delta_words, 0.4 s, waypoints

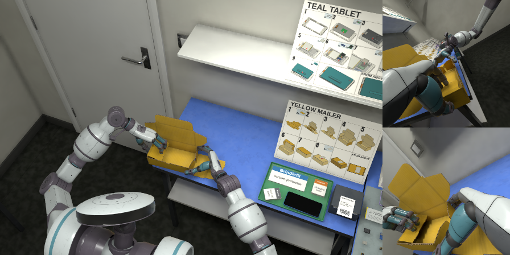R -92 1642 1080, -88 34 33, 35 0 94, 119, tips 21 -21 148, 29 132 152, 6 129 155. L -278 1625 1130, 24 97 -6, -94 24 24, 52, tips 21 -21 154, 30 -94 154, 5 -94 155. Base. Camera 2487, -5 79 61, 100 6 0

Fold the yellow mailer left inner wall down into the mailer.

R right 0t500500501i500500500m500499499 L left 1 down 5 tipaway 1 tipleft 3t500500500i500500500m501501500 B500500500
